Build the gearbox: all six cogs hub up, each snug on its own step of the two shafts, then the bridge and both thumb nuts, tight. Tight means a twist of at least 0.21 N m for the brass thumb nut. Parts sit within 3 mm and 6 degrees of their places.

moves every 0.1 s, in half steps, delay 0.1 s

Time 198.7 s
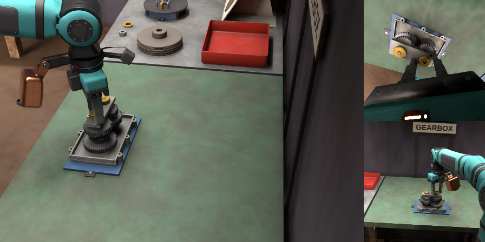C538 R449655453500600500544500410040

R497498500500382500500
R497498500500368500500
R497498500500364500500
R498498501500362500500
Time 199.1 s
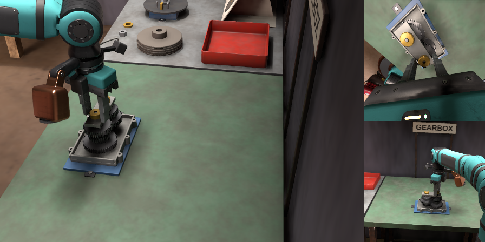C538 R449655453499600500589501455040

R498498501499364498500
R498496501500364497500
R497496500502364499500
R497496500502362499500
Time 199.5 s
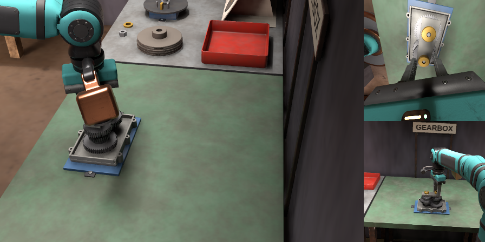C538 R449655453500600500596500530040

R497498500500362500500
R497498500499362498500
R497498500500364500500
R497498500502364499500
